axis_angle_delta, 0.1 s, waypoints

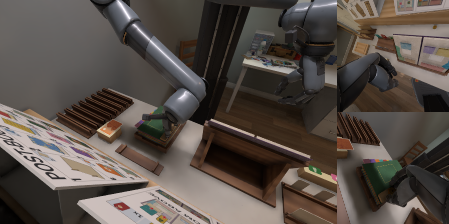R 269 -269 81, 1 1 -100, -100 5 -1, 28, tips 17 24 124, 26 69 125, 6 69 124, -13 40 67. L 307 86 271, -44 -8 -90, -83 -34 44, 10, tips 17 -33 124, 25 -60 124, 6 -61 125, -14 -61 121. Base. Camera 677 -337 513, -76 12 -64, 9 99 8

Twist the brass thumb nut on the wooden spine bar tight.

right position: 0.0 0.0 0.1; rotation: -0.02 0.01 1.00 15.8; gripper: 2.9; thumb: 0.0 0.0 0.0; index: 0.0 0.0 0.0; middle: 0.0 0.0 0.0; ring: 0.0 0.0 -0.1
left position: 0.0 0.0 0.0; rotation: -0.14 0.00 0.99 0.6; gripper: 1.1; thumb: 0.0 0.0 0.0; index: 0.0 0.0 0.0; middle: 0.0 0.1 -0.1; ring: 0.0 0.0 0.0
base: 0.0 0.0 0.0
